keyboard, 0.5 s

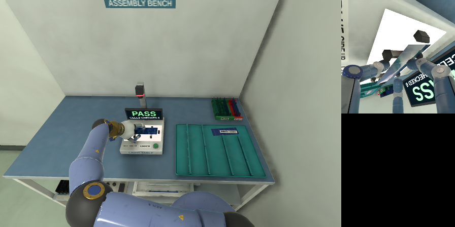R -173 668 518, 40 75 52, 1 -57 82, 36, tips 0 -25 146, 23 13 146, -23 13 146. Base. Head 0 46. Camera 738, 0 72 70, 100 0 0

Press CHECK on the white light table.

> r1 w4
